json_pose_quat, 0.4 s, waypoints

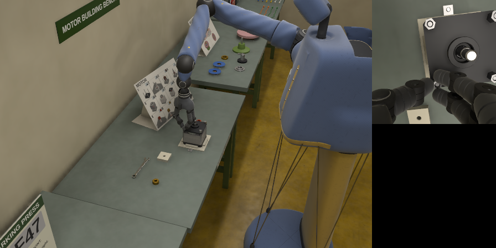R 666 -43 130, 0 1 -100, -93 36 0, 0, tips 0 -11 176, 15 8 177, -15 9 178. Base. Camera 417 1676 1319, 11 -82 -56, -99 -14 0
{"arm": {"position": [0.666, -0.043, 0.130], "rotation": [0.003, -0.566, 0.824, 0.003], "gripper": 0.000, "thumb": [0.000, -0.011, 0.176], "index": [0.015, 0.008, 0.177], "middle": [-0.015, 0.009, 0.178]}, "base": [0.000, 0.000, 0.000]}

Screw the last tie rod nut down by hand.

{"arm": {"position": [0.663, -0.044, 0.130], "rotation": [0.005, -0.227, 0.974, 0.002], "thumb": [0.000, -0.008, 0.175], "index": [0.015, 0.009, 0.177], "middle": [-0.015, 0.007, 0.177]}}
